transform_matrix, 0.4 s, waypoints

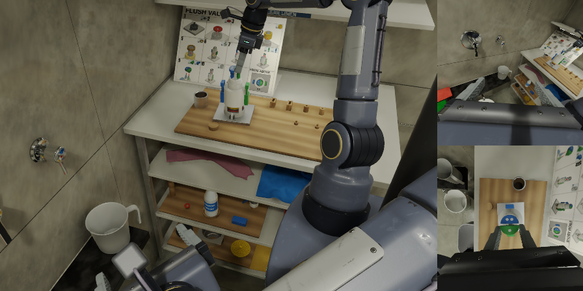R 429 -485 202, 23 5 -97, 18 -98 -1, 39. L 310 285 294, 68 -59 -44, -59 -79 17, 110. Base. Camera 116 498 707, 29 -72 -63, -93 -36 -1
right matrix: 0.955 0.183 0.235 0.429 0.176 -0.983 0.051 -0.485 0.240 -0.008 -0.971 0.202; gripper: 0.039
left matrix: 0.446 -0.586 0.677 0.310 -0.145 -0.793 -0.591 0.285 0.883 0.166 -0.439 0.294; gripper: 0.110
base: 0.000 0.000 0.000

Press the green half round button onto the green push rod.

right matrix: 0.955 0.182 0.235 0.429 0.175 -0.983 0.051 -0.484 0.240 -0.007 -0.971 0.185; gripper: 0.029
left matrix: 0.446 -0.586 0.677 0.309 -0.144 -0.793 -0.592 0.285 0.884 0.166 -0.438 0.294
